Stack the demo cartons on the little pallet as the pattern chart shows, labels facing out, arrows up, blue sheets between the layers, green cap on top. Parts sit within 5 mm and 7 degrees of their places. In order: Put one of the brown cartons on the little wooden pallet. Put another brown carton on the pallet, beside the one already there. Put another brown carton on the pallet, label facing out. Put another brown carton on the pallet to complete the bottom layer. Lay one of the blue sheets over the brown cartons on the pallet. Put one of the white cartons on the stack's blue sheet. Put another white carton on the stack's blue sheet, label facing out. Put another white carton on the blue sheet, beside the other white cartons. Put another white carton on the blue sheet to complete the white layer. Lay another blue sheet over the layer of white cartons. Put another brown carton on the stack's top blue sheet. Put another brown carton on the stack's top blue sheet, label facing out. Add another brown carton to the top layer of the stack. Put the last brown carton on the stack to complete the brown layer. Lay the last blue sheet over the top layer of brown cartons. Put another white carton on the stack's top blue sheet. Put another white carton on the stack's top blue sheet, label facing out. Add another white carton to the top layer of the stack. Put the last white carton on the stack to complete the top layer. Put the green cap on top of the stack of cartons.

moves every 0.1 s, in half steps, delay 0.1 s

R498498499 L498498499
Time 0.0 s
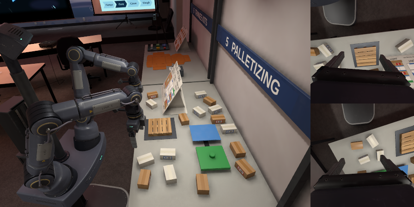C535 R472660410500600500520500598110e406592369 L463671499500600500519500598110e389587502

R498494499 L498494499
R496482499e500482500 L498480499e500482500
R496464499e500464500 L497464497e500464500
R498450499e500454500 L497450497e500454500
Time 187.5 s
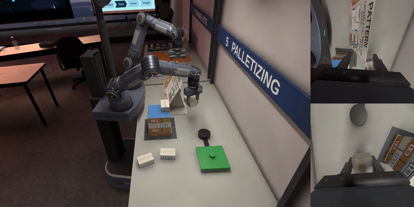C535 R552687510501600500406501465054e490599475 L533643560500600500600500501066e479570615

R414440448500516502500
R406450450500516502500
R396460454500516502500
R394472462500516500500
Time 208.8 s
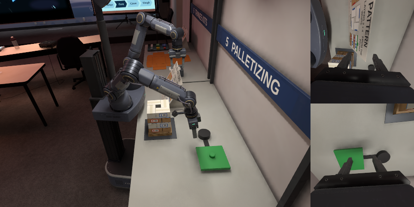C535 R547695445515599500499500600062e470597454 L533643560500600500600500501066e479570615

R572550436498500492500
R566546442500502492500
R550534458
R532522474498500496500
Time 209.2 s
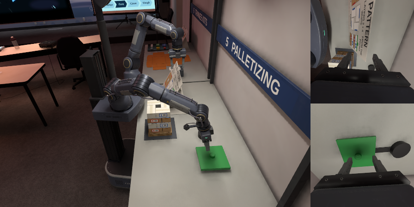C535 R562705431519598500500500600062e481615450 L533643560500600500600500501066e479570615

R514506490
R504502498
R500498502
hold
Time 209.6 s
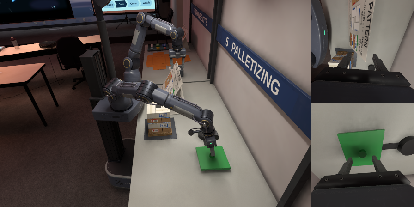C535 R566708427520598500500500600062e485621450 L533643560500600500600500501066e478570615

hold
hold
R498496502
hold
R500496504
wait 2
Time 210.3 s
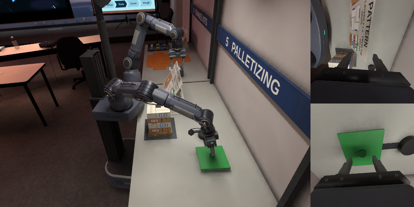C535 R566708428521598500500500600062e485621450 L533643560500600500600500501066e479570615

hold
R500516500
R504536500
R508548502
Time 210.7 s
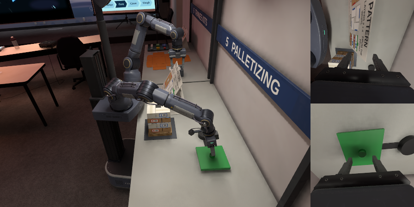C535 R567709428521598500500500600062e485622451 L533643560500600500600500501066e479570615

R508548502
R506538502502500498500
R504524502500500498460
R502512502500500500460
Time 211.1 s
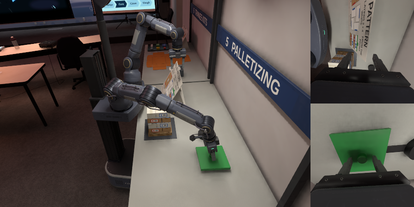C535 R568719428521598500500500600062e488630451 L533643560500600500600500501066e479570615

R500504504500498500460
hold
hold
R498496502500502500473
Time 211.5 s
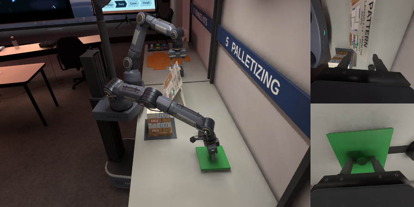C535 R569721428521598501499500600048e489631451 L533643560500600500600500501066e479570615

hold
R498496502500500500500
hold
hold
R498478502
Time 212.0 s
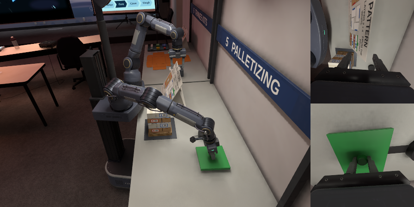C535 R569721428521598501499499600031e489631451 L533643560500600500600500501066e479570615

R496458504e490480496
R484430518
R466414534
R454408548
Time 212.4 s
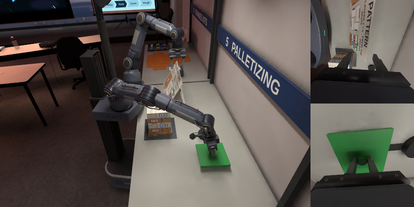C535 R568714429521598501499500600031e486625450 L533643560500600500600500501066e478570615

R444416558
R440420564
R438424564
R436424566
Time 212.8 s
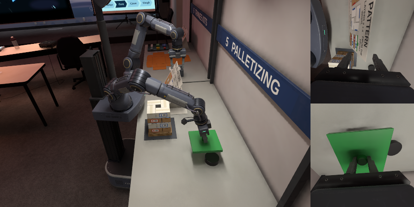C535 R557696440522598500499500600031e475604452 L533643560500600500600500501066e479570615

R436426566
R434430568
R430438572
R426446576
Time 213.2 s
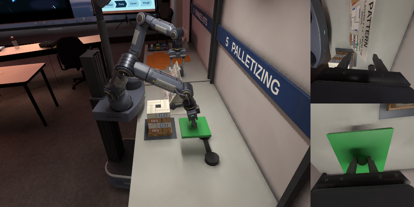C535 R544681453522598500499500600031e462587459 L533643560500600500600500501066e479570615

R424454578
R424466578
R424476582
R420486584
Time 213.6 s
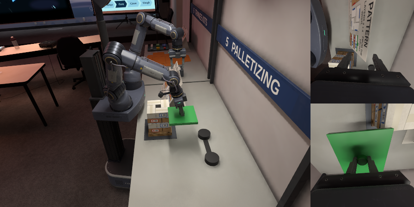C535 R528672469522598500499500600031e447576467 L533643560500600500600500501066e479570615

R420494582
R420502582
R420508582
R424512578
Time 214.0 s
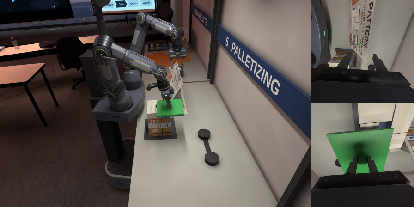C535 R512670486521598500500500600031e435570474 L533643560500600500600500501066e479570615

R428512572
R446508554
R466506536
R484502518
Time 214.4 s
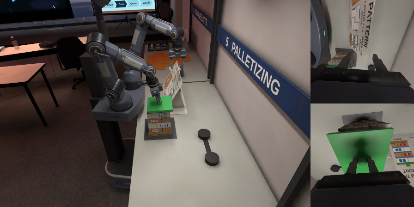C535 R498673500521598500500500600031e427568478 L533643560500600500600500501066e479570615

hold
hold
hold
hold
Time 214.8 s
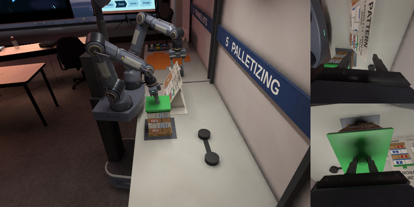C535 R496673502521598501499500600031e426568479 L533643560500600500600500501066e479570615

hold
R498500500
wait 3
R498506502
R498512504
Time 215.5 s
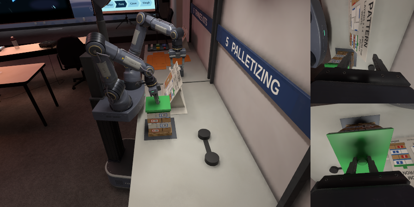C535 R496674502521598501499500600031e426568479 L533643560500600500600500501066e479570615

R498516504
R498516502
R498514500
R498512502
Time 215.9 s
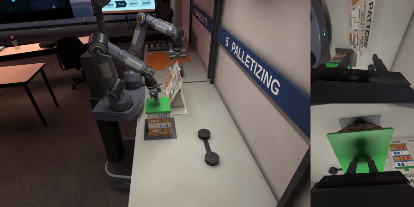C535 R496677502521598501499500600031e429568478 L533643560500600500600500501066e479570615

R498510502
R498508502
hold
R498500500
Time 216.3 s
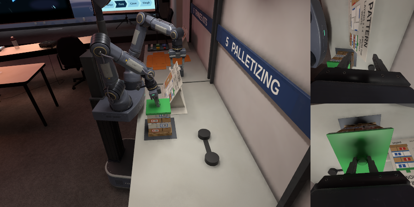C535 R496680503521598501499500600031e432569477 L533643560500600500600500501066e479570615

hold
hold
R498498502500500500531
hold
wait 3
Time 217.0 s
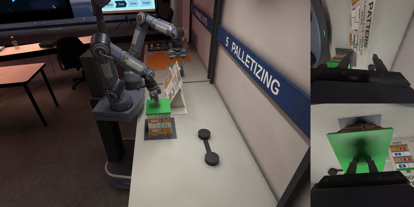C535 R496680503521598501499500600038e432569477 L533643560500600500600500501066e479570615

hold
hold
hold
R498496500
R498482500
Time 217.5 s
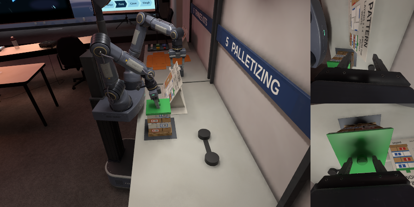C535 R496680503521598501499500600062e432569477 L533643560500600500600500501066e479570615

R498462498
R500442492
R504432478500500502500
R510444446500500508500
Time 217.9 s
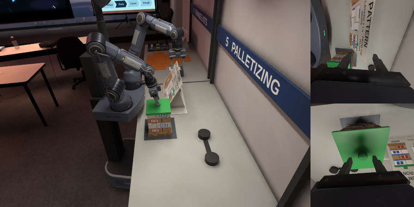C535 R496673502521598501499500600062e425568479 L533643560500600500600500501066e479570615

R516464414500500512500
R518484396498500512500
R518492390498500514500
R518496392498500514500
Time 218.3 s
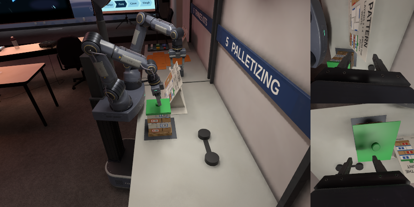C535 R499664486514599501499500600062e423568480 L533643560500600500600500501066e479570615

R520496392498500512500
R518496396498500512500
R516498406498500512500
R512498432498500508500
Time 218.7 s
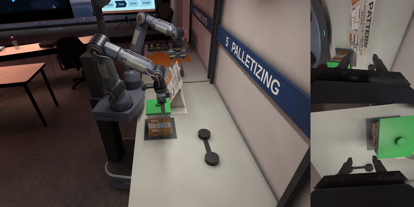C535 R504663463505600500499500600062e432570475 L533643560500600500600500501066e479570615

R506498456498500506500e520512478
R502498482
hold
R500498502
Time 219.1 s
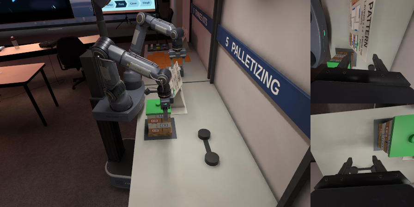C535 R506663452499600500499500600062e437572471 L533643560500600500600500501066e479570615

hold
hold
R498498502
hold
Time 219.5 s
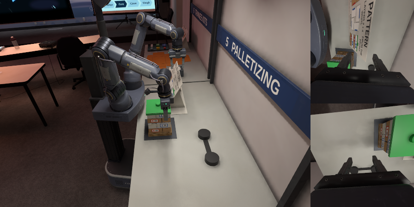C535 R506663452500600500499500600062e437572471 L533643560500600500600500501066e479570615

hold
hold
hold
hold
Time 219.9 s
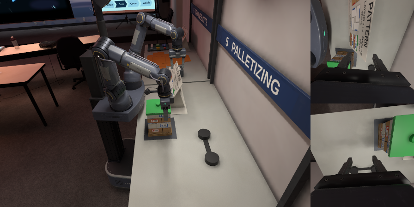C535 R506663452500600500499500600062e437572471 L533643560500600500600500501066e479570615

done
